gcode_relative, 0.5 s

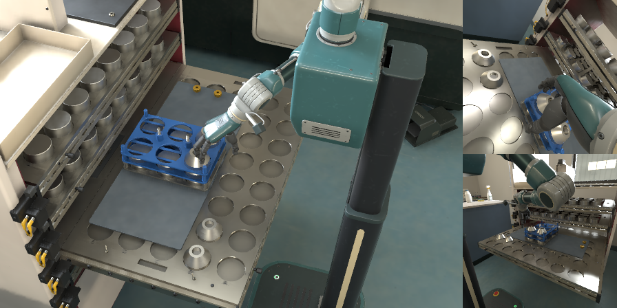R 332 -80 174, 2 -1 -100, 84 54 1, 85, tips 15 -4 125, 24 97 126, 6 97 125, -10 40 66, -21 39 59. Base. Camera -23 999 1394, 19 -66 -73, -96 -29 1

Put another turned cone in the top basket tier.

G91 G1 X-17.0 Y99.5 Z-41.8 A0.5 B0.4 C12.3 S85.8
